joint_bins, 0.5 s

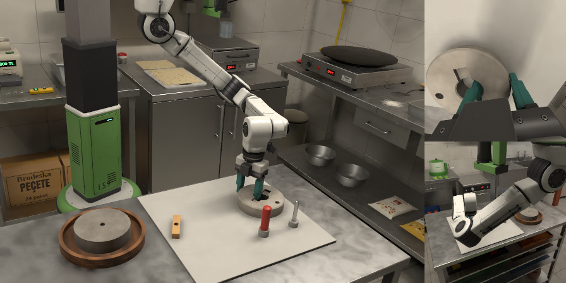R joints -62 51 90 94 -51 -93 52, 762 37 41, 0 0 -100, -99 -13 0, 55. Torso joints 555. Base. Camera 1466 -945 782, -60 67 -43, 72 69 7

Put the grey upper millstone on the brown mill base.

129 136 119 141 119 114 121 124 129 128 128 128
